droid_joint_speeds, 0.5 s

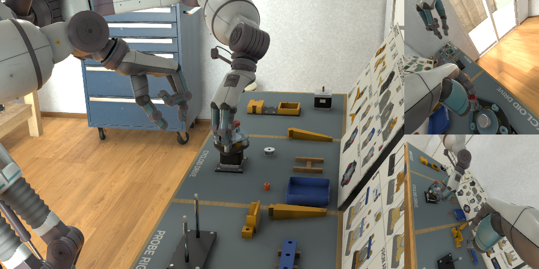R joints 84 86 -46 130 78 -52 3, 616 -332 259, 32 -7 -95, 73 65 20, 11, tips 22 36 153, 23 81 155, 9 54 92. L joints 124 30 -105 95 124 -50 -51, 682 -64 111, 0 0 -100, 20 98 0, 15, tips 25 -41 153, 33 -77 154, 9 -76 154. Torso joints 442. Base. Camera 951 -1467 691, -22 90 -37, 98 22 -4

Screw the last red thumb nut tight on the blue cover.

[0.00, 0.00, 0.00, 0.00, -0.01, 0.00, 0.00, 0.90, 0.000, 0.000, 0.000, 0.000, 0.000, 0.000, 0.000, 0.000, 0.000, -0.12, -0.19, 0.15, -0.33, 0.20, -0.64, -0.88, 1.00, -0.006, 0.000, 0.000, 0.000, 0.000, 0.000, 0.000, 0.000, 0.000, 0.001, 0.000, 0.000, 0.000]
